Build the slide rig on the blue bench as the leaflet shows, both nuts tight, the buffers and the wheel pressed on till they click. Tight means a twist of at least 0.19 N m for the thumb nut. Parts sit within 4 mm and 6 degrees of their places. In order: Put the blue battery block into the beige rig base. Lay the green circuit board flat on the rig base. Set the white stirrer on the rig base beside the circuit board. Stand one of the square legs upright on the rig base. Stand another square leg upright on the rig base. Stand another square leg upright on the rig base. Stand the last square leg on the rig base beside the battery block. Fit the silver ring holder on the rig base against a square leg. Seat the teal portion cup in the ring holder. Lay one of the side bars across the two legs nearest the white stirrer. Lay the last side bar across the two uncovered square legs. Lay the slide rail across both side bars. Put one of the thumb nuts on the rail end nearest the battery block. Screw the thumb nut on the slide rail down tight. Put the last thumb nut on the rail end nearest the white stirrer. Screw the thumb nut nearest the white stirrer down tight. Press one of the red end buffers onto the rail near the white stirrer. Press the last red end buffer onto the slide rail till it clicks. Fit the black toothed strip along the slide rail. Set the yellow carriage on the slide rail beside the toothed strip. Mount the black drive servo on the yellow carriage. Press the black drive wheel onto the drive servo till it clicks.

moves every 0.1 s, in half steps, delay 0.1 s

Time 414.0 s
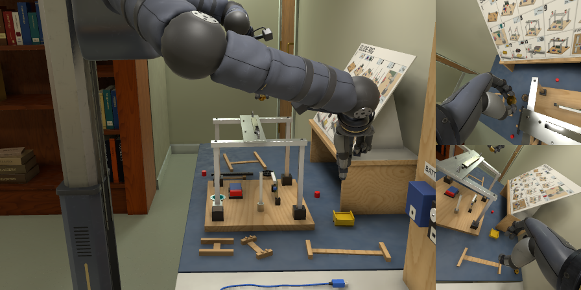C518 R564580464504599513530486594044t515518624i524576625m506576625r490540566l479539560e489510406 L529559563493599491425489435018t516472625i524440625m506439625r490457556l478458551e514501629

L473514471e526492464
L477516478e518500473
L486514486
R499498501 L491510492
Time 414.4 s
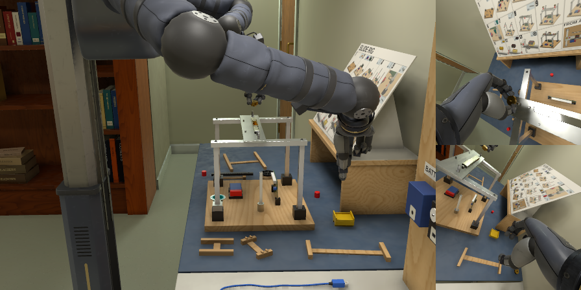C518 R564580463504599513530486594044t515518624i524576625m506576625r490540566l479539560e489510406 L524562557493599491425489435018t516472625i524440625m506439625r490457556l478458551e518501623

L496506496
hold
hold
hold
L500500500497500500500
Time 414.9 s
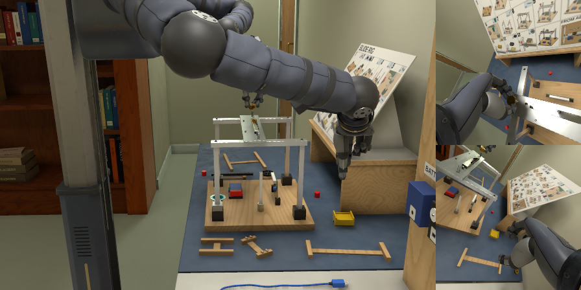C518 R564580464504599513530486594044t515518624i524576625m506576625r490540566l479539560e489510406 L523563556493599491425489435018t516472625i524440625m506439625r490457556l478458551e518502622

L500502500t501490497m500501500
L499504501496500499500
L499504501494500497500
L500504500494500497500
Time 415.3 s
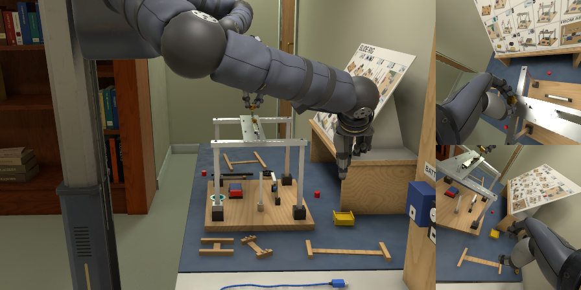C518 R564580464504599513530486594044t515518624i524576625m506576625r490540566l479539560e489510406 L523564556494599489425488436017t515471625i524439625m506438625r490457556l478458551e517502623

L500506500496500499500
L500504503497500500500
hold
L500500500
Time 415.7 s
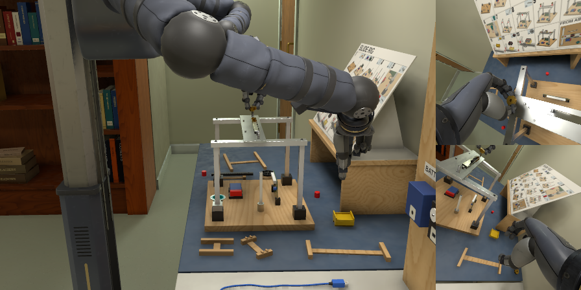C518 R564580464504599513530486594044t515518624i524576625m506576625r490540566l479539560e489510406 L523565556495599486424486436017t515471624i524439625m506438625r490457556l478458551e516503625

hold
hold
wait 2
L500500500500500497500
L500498500501500496500
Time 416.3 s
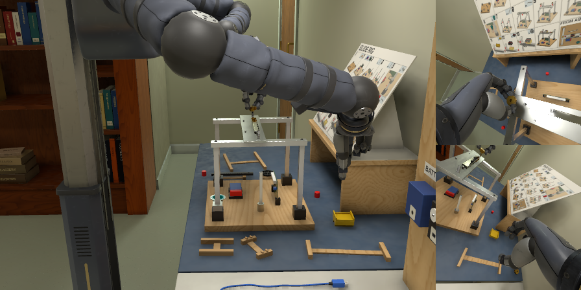C518 R564580464504599513530486594044t515518624i524576625m506576625r490540566l479539560e489510406 L523565556495599486424487436017t515471624i524439625m506438625r490457556l478458551e516503625

L500498500503500497500
L501498499503498497500
L501500499504498496500
L499500499
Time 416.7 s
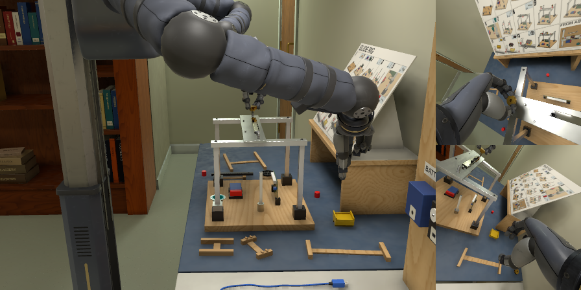C518 R564580464504599513530486594044t515518624i524576625m506576625r490540566l479539560e489510406 L523565556498599487425490435017t515471624i524439625m506438625r490457556l478458551e517503623

L499500499503500497500
L499500499503500497500
L499500499503500497500
hold
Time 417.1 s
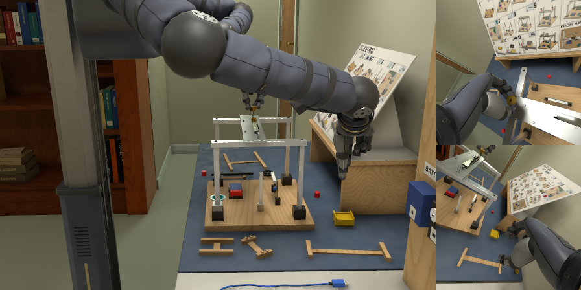C518 R564580464504599513530486594044t515518624i524576625m506576625r490540566l479539560e489510406 L523565555500599490424493435017t515471624i524439625m506438625r490457556l478458551e517504621

L500500500500500497500
hold
hold
hold
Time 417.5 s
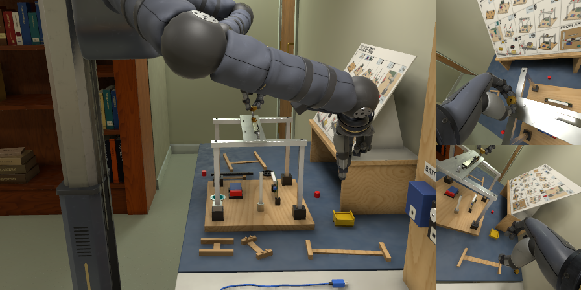C518 R564580464504599513530486594044t515518624i524576625m506576625r490540566l479539560e489510406 L523565555501599490424494435017t515471624i524439625m506438625r490457556l478458551e517504621

L501500501
L501502501
L501502501t503491498
L499502501
L499504501
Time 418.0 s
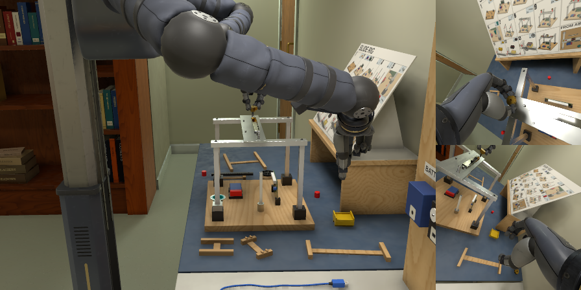C518 R564580464504599513530486594044t515518624i524576625m506576625r490540566l479539560e489510406 L524565555501599490424494435017t515471624i524439625m506438625r490457556l478458551e517504621

hold
L500502500
hold
L499502499
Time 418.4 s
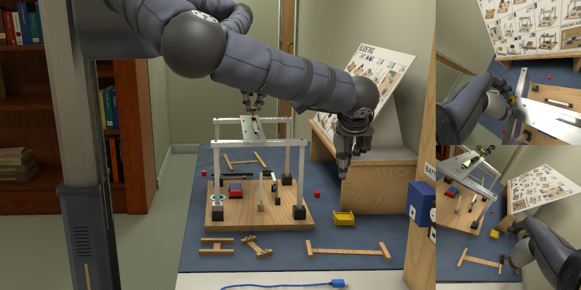C518 R564580464504599513530486594044t515518624i524576625m506576625r490540566l479539560e489510406 L524566556501599490424494435018t516471624i524439625m506438625r490457556l478458551e517505621

hold
hold
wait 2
L499500501
hold
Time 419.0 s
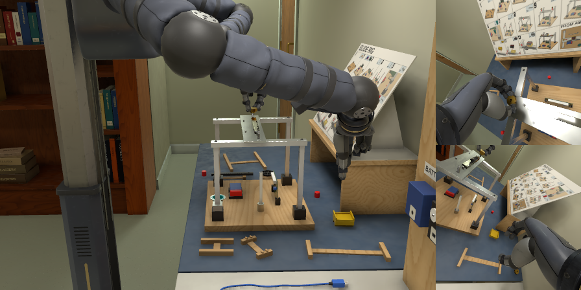C518 R564580464504599513530486594044t515518624i524576625m506576625r490540566l479539560e489510406 L523566555501599490424494435018t516471624i524439625m506438625r490457556l478458551e517505621

L500502500
L500504500
L500504500
hold
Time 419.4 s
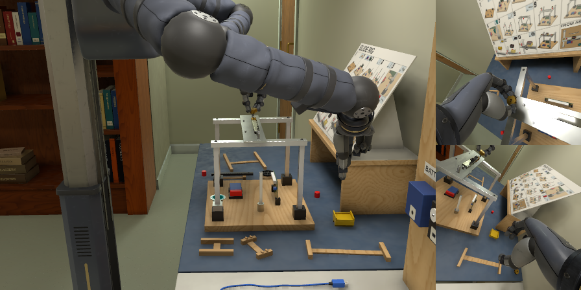C518 R564580464504599513530486594044t515518624i524576625m506576625r490540566l479539560e489510406 L523567555501599490424494435018t516471624i524439625m506438625r490457556l478458551e517505621

L500502500
hold
hold
L499500501t501491498
